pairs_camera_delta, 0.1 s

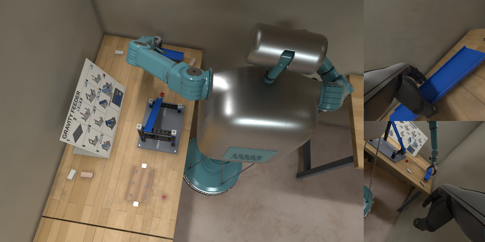R 430 -325 1296, -5 36 93, -94 -32 8, 21, tips 15 22 125, 15 73 125, 6 43 74. L -147 -429 1485, -5 35 93, -22 91 -36, 70, tips 15 -5 124, 21 -90 125, 4 -90 125. Base. Camera 1282, 5 -36 -93

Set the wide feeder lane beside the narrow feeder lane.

R: grip=+1 thumb thumb_x=+0 thumb_y=+0 thumb_z=+0 index index_x=+0 index_y=+0 index_z=+0 middle middle_x=+0 middle_y=+0 middle_z=+0 | L: position x=+0 y=+1 z=+3 rotation rx=+0.0 ry=+0.0 rz=+0.1 grip=-1 thumb thumb_x=+0 thumb_y=+1 thumb_z=+0 index index_x=+0 index_y=+1 index_z=+0 middle middle_x=+0 middle_y=+2 middle_z=+0 | base forward=+0 left=+0 turn_left=+0.0
